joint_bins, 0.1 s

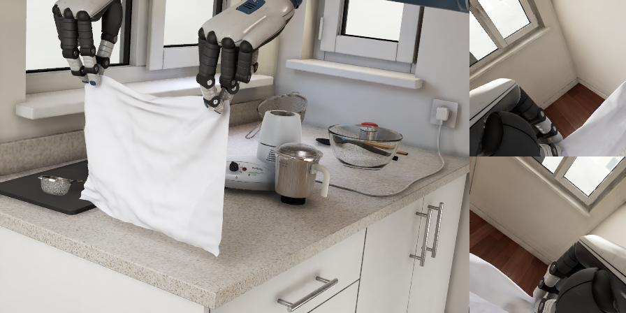R joints -19 87 16 95 83 -51 5, 660 -712 319, 0 0 -100, 100 0 0, 0, tips 22 56 177, 34 74 178, 9 71 178, -15 61 80, -31 59 72. L joints 80 -13 -87 77 44 -77 84, 660 -414 318, -4 -17 -99, -98 21 0, 0, tips 21 -54 177, 34 -71 178, 9 -71 179, -14 -61 80, -31 -59 72. Torso joints 620. Camera 1674 309 532, -81 -54 -24, -57 82 8

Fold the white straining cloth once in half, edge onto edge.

126 125 127 128 126 130 127 0 128 128 128 128 128 128 128 128 128 128 128 128 128 128 128 125 128 126 129 125 129 130 0 128 128 128 128 128 128 128 128 128 128 128 128 128 128 128 128
